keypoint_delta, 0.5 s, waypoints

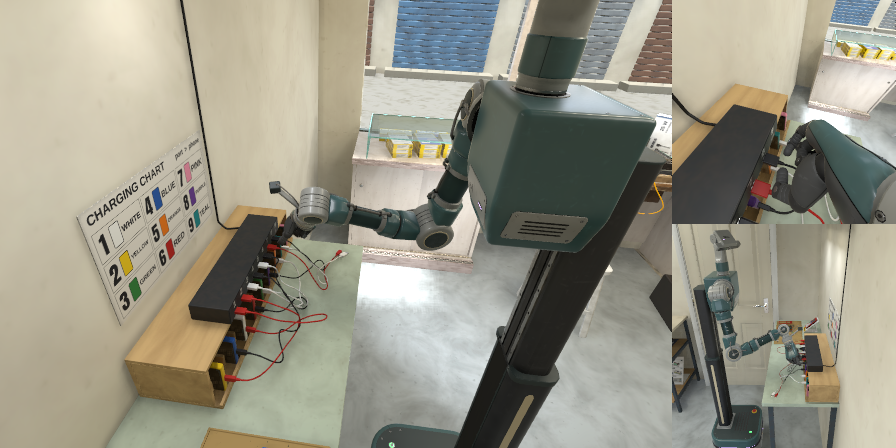R -131 596 848, -51 86 0, 17 11 98, 9, tips 16 30 106, 17 64 109, 7 44 64, -10 43 57, -22 41 52. Base. Camera 731, 2 54 84, 100 -3 0

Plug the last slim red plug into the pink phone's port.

R519496520496498485503501518t499486501i499514499m500499509r500498507l501499506 B500500500
